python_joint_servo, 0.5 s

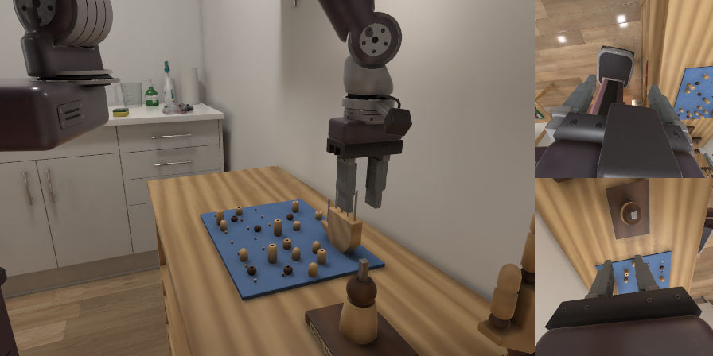R joints 106 46 17 83 0 34 -121, -68 -626 196, 0 0 -100, -25 97 0, 38. L joints -39 23 21 104 0 32 39, 346 -48 276, 0 0 -100, 0 -100 0, 94. Torso joints 830. Base. Camera -555 -450 394, 95 -7 -31, -8 -100 0
right.servo_j([1.856, 0.806, 0.292, 1.442, -0.003, 0.602, -2.111])
right.gripper.move(0.038)
left.servo_j([-0.687, 0.400, 0.360, 1.819, -0.001, 0.560, 0.688])
left.gripper.move(0.094)
torso.move(0.830)
base.move(0.000, 0.000, 0.000)

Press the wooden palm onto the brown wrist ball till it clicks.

right.servo_j([1.600, 0.799, 0.283, 1.425, 0.001, 0.641, -1.882])
right.gripper.move(0.025)
left.servo_j([-0.686, 0.400, 0.360, 1.820, 0.001, 0.560, 0.686])
base.move(0.000, 0.000, 0.001)
